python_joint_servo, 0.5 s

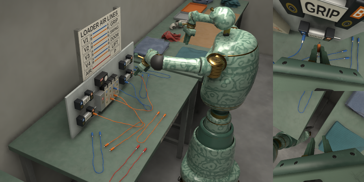R joints 66 77 -49 123 128 -112 35, 400 -336 225, 15 15 -98, 71 -71 0, 26. L joints 103 29 -113 97 76 -70 102, 598 133 139, 57 0 -82, 0 -100 0, 11. Torso joints 359. Base. Camera -201 1751 1234, 36 -74 -57, -89 -45 1
right.servo_j([1.159, 1.340, -0.854, 2.147, 2.231, -1.952, 0.618])
right.gripper.move(0.026)
left.servo_j([1.789, 0.502, -1.978, 1.687, 1.323, -1.218, 1.777])
left.gripper.move(0.011)
torso.move(0.359)
base.move(0.000, 0.000, 0.000)

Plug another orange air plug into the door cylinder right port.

left.servo_j([1.727, 0.428, -1.978, 1.611, 1.279, -1.203, 1.802])
left.gripper.move(0.006)
